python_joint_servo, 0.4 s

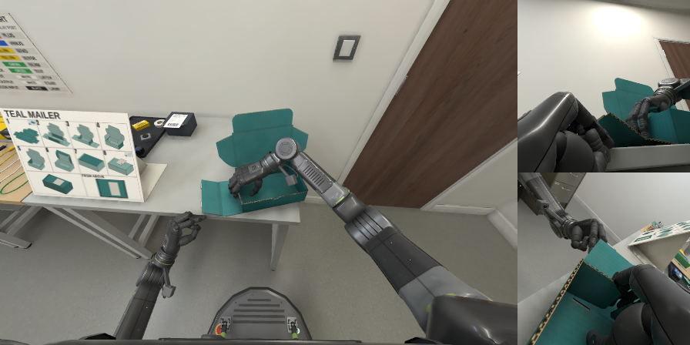R joints 50 12 -47 79 86 -79 -59, 443 55 873, -6 23 -97, -24 94 24, 42, tips 15 21 124, 21 78 125, 4 79 125, -13 81 122, -28 84 109. L joints -20 13 6 95 -25 58 68, 357 193 853, 67 -74 -10, -32 -16 -94, 0, tips 21 -44 80, 17 -48 125, 7 -43 74, -10 -40 67, -22 -39 60. Torso joints 295. Base. Camera 89 2 1384, 67 1 -74, 1 -100 0
right.servo_j([0.880, 0.215, -0.819, 1.381, 1.493, -1.379, -1.029])
right.gripper.move(0.042)
right.move_thumb(0.015, 0.021, 0.124)
right.move_index(0.021, 0.078, 0.125)
right.move_middle(0.004, 0.079, 0.125)
right.move_ring(-0.013, 0.081, 0.122)
right.move_little(-0.028, 0.084, 0.109)
left.servo_j([-0.346, 0.230, 0.103, 1.658, -0.444, 1.018, 1.186])
left.gripper.move(0.000)
left.move_thumb(0.021, -0.044, 0.080)
left.move_index(0.017, -0.048, 0.125)
left.move_middle(0.007, -0.043, 0.074)
left.move_ring(-0.010, -0.040, 0.067)
left.move_little(-0.022, -0.039, 0.060)
torso.move(0.295)
base.move(0.000, 0.000, 0.000)

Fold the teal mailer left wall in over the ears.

right.servo_j([0.878, 0.216, -0.820, 1.379, 1.492, -1.379, -1.032])
right.gripper.move(0.088)
right.move_thumb(0.015, -0.011, 0.122)
right.move_index(0.021, 0.094, 0.125)
right.move_middle(0.004, 0.094, 0.126)
right.move_ring(-0.013, 0.094, 0.122)
right.move_little(-0.028, 0.094, 0.107)
left.move_thumb(0.021, -0.045, 0.080)
left.move_index(0.017, -0.048, 0.124)
left.move_little(-0.023, -0.038, 0.060)
